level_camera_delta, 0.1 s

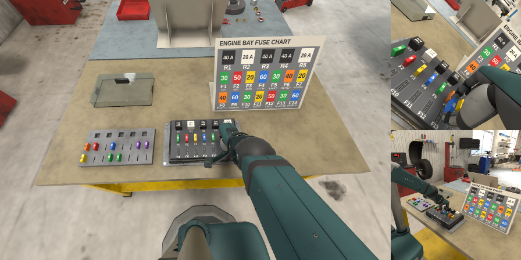R 95 502 210, 0 100 -1, -4 1 100, 13, tips 15 28 124, 16 67 125, 6 45 62. Base. Head 88 62. Camera 613, 0 88 47, 100 0 0

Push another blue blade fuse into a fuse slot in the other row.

R499500500500500500487t501512497i501489497m500500500 B529500500
